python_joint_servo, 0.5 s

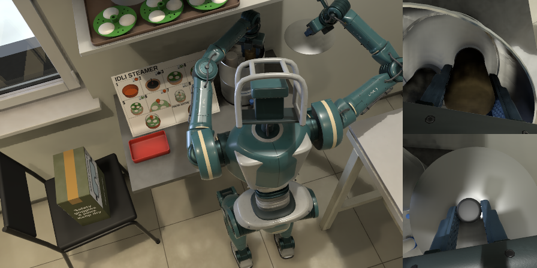R joints 114 71 -79 105 -81 91 -164, 465 -326 337, 47 18 -86, 37 -93 0, 31. L joints 109 -13 -102 42 -66 93 -159, 524 -91 218, 0 0 -100, -54 -84 0, 49. Torso joints 354. Base. Camera -614 245 1491, 53 -3 -84, -22 -97 -11
right.servo_j([1.989, 1.236, -1.378, 1.834, -1.410, 1.588, -2.864])
right.gripper.move(0.031)
left.servo_j([1.899, -0.226, -1.778, 0.738, -1.147, 1.624, -2.773])
left.gripper.move(0.049)
torso.move(0.354)
base.move(0.000, 0.000, 0.000)

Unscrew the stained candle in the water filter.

right.servo_j([1.988, 1.237, -1.378, 1.835, -1.410, 1.587, -2.865])
right.gripper.move(0.000)
left.servo_j([1.931, -0.232, -1.861, 0.744, -1.061, 1.587, -1.982])
left.gripper.move(0.039)
